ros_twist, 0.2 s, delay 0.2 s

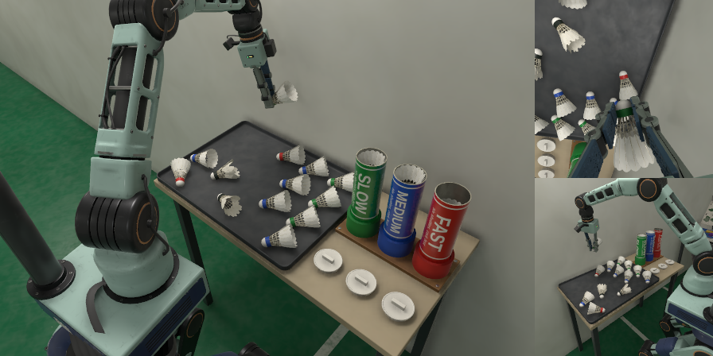R 627 95 239, 9 -17 -98, 94 35 3, 25. Camera -214 -517 845, 60 46 -66, 56 -82 -6

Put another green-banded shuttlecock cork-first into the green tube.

twist: {linear: {x: -0.058, y: -0.179, z: 0.080}, angular: {x: -0.64, y: -0.18, z: -0.10}}
gripper: {position: 0.021}
